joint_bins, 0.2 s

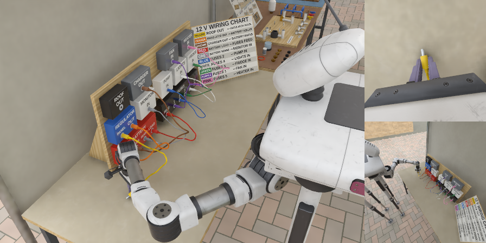R joints -59 88 95 102 96 87 72, 745 83 17, 2 5 -100, 91 -42 0, 16. Torso joints 655. Base. Camera 116 751 1051, 39 -69 -61, -88 -46 -4

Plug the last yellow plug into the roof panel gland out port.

128 129 128 129 128 129 127 0 128 128 128 128
